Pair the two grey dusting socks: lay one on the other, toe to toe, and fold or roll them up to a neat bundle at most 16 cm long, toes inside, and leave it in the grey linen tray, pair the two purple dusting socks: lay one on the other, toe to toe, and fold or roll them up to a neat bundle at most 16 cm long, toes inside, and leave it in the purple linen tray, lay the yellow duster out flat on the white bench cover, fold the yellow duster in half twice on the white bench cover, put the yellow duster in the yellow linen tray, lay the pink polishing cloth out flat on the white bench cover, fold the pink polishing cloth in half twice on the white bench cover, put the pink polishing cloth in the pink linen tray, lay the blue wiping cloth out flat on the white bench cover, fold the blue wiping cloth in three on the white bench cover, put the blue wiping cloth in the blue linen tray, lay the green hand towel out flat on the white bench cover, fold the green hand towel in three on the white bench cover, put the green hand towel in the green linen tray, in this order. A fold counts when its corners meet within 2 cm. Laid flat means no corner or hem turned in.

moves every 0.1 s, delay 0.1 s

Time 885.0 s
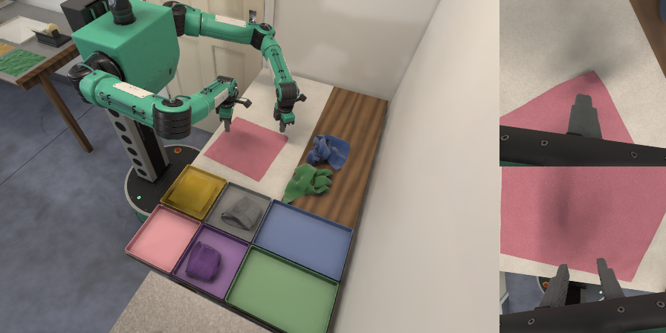C551 R480732491500600500491500400038e448644410 L540743495500600500534500406000e518678585

R502503511500504500500 L500499501500508500500
R503505517500505500500 L501500502500510500500
R504506520500506499500 L502500502500512500507
R505506523500507499500 L502500502500515500500
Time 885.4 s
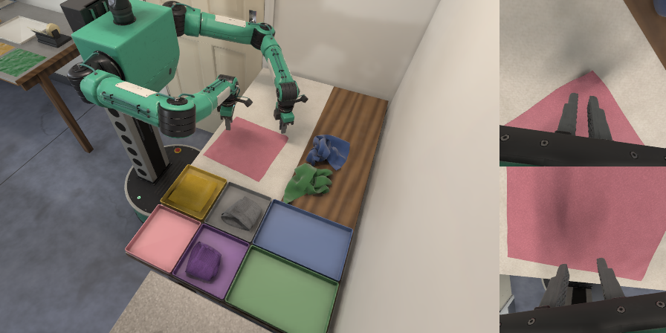C551 R481734497500600500484499401038e451646415 L541743496499600500521500402021e518678586

R507506525500508500500 L502499502500517499507
R508507526500509500500 L501500503500518499500
R508509527500509499500e513508525 L501500503500518500507
R507509528501509499500e512508525 L502500502500519500500
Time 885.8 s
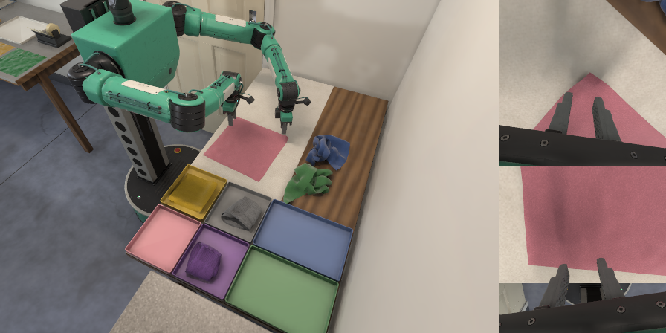C551 R484737506499600499473499404038e456649423 L542744497500600500498500400035e518678586

R507509528501509500500e511510525 L503500502500519500507
R507508526500509500500 L502500502500518500500e501496499
R506508525500509499504 L502500503500517500507
R506506523500508499500 L502499502500516499500
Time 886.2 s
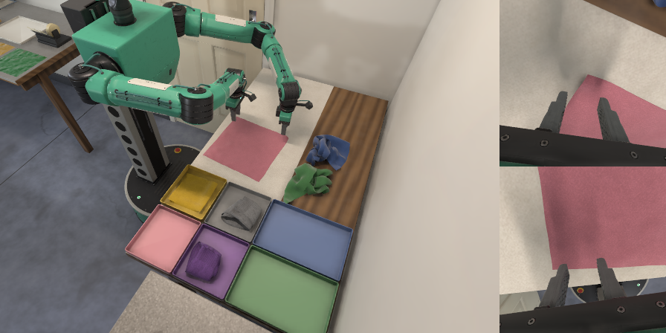C551 R488741518499600500461499408038e461653434 L543744498500600500472500404049e518677587

R505506520500507499497 L500500502500514499507
R504504516500505500500 L500500501500512500500
R503504513501504500500 L500500501500509500500
R501502507 L500500501500505500500
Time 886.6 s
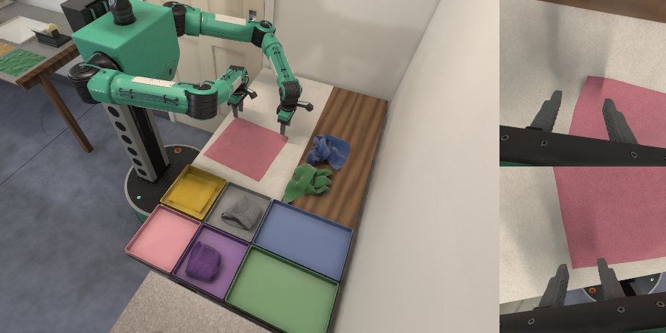C551 R490744526499600500452499412039e464657444 L544744499500600500453500412056e518677587

R500500502500501499500 L499499500
hold
hold
hold
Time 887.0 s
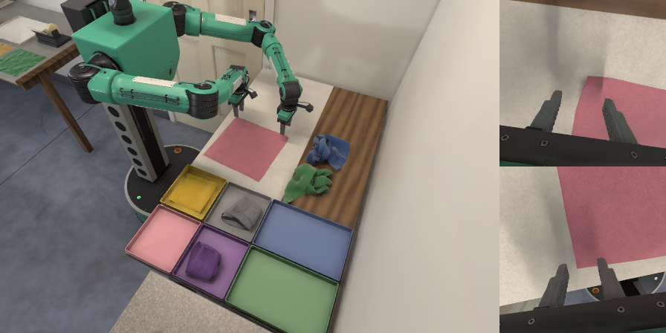C551 R490744527500600500451500413039e464657444 L544745499500600500451500413056e518677588

hold
hold
hold
R500500499
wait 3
R497502490
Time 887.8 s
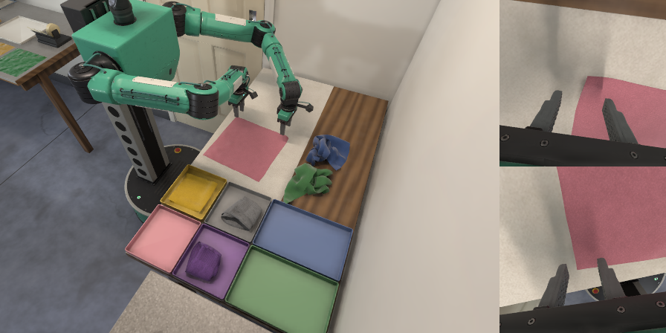C551 R491745527500600500451500413039e464657444 L544745499500600500451500413056e518677588

R495506480
R493512473
R493516472e493506478
R495520478e495508486
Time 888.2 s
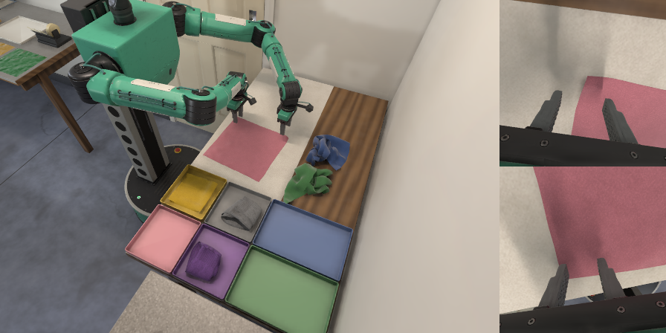C551 R489748519500600500451500413039e462658438 L544745499500600500451500413056e518677588

R497520487
R498513494
hold
R496501499
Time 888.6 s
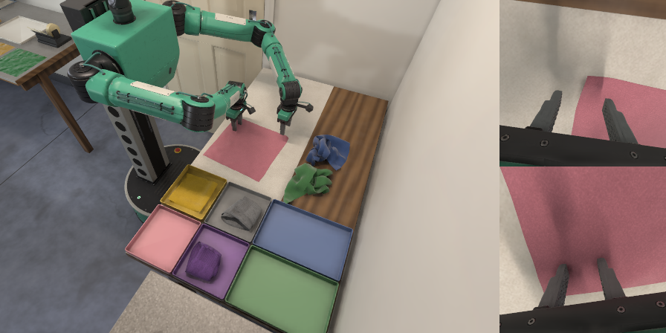C551 R488755514500600500451500413039e460661434 L544745499500600500451500413056e518676588

R493501499
R490501500
R489501501
R489501501
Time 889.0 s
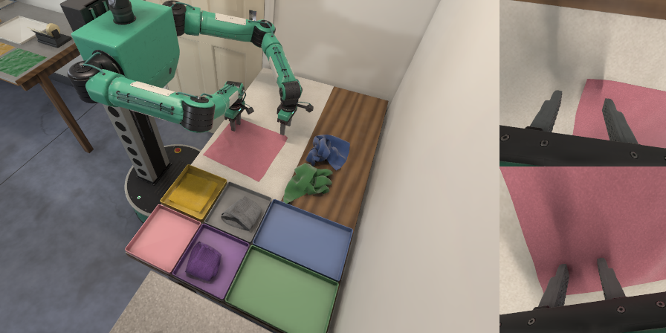C551 R486755514501600500451500413039e460661433 L544745499500600500451500413056e518676587

R490500501
R494494502
R498487504500500500497
R502482512
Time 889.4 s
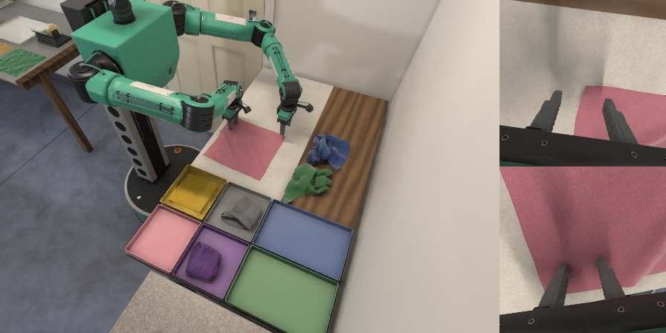C551 R484752515500600500451500413036e460660433 L544745499500600500451500413056e518676588

R503483521e506493517
R504490527e508498523
R506496528e507503525 Le500502498
R504501525e506507523
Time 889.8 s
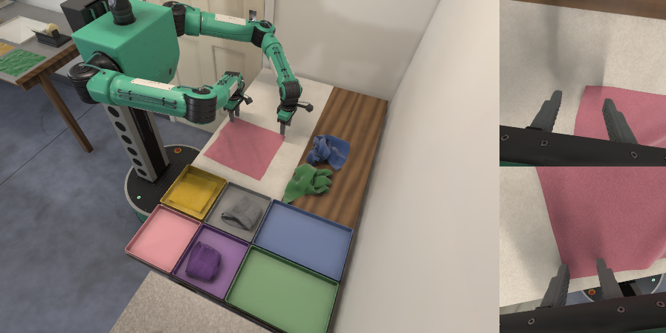C551 R486749525500600499451500413036e463659442 L544745499500600500451500413056e518677588

R503500519e504504518
R500502511
hold
hold
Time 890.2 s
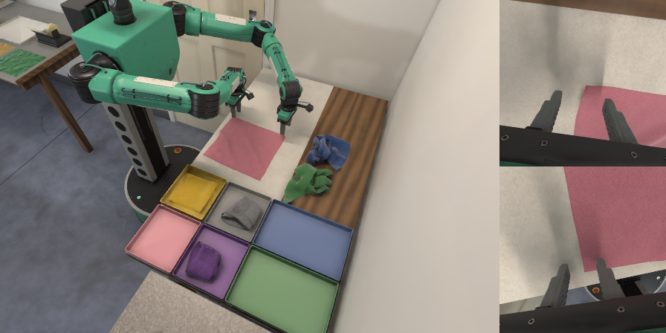C551 R487749530500600499451500413036e464659447 L544744499500600500451500413056e518676588

hold
R495498491500500500503
R491496482500500500495
R488495473
R486494467501500500490e491491468
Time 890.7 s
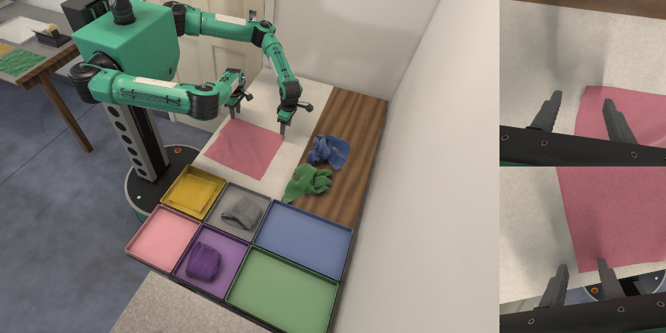C551 R485748526500600500451500413031e463658441 L544745499500600500451500413056e518676588

R483495462
R481495459500500500497
R480495457
R479496455499500500497e480490459
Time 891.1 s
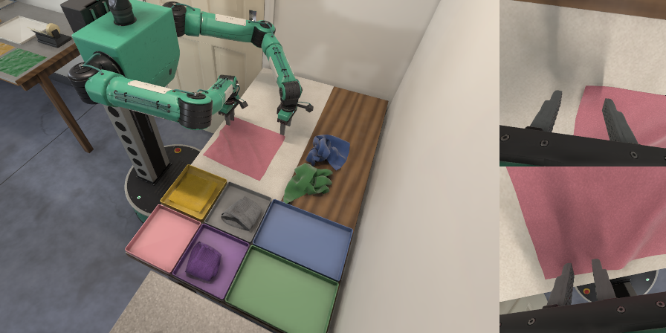C551 R479746512501600500451501413025e459655429 L544745499500600500451500413056e518677588

R479498454e478490460
R478499453500500501497e474493459
R478503455e473495461
R479507459500500500497
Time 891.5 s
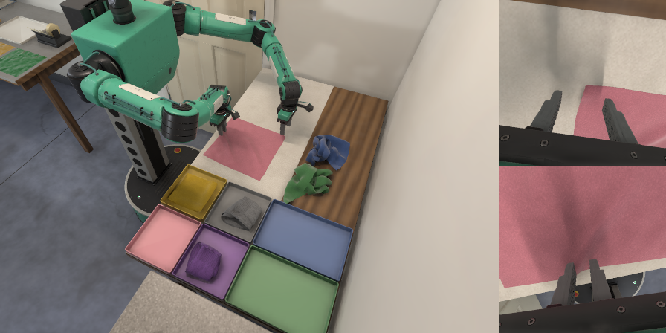C551 R471745493501600500452500413019e449651412 L544744499500600500451500413056e518676588

R483510464
R486516470
R491518480
R494518489
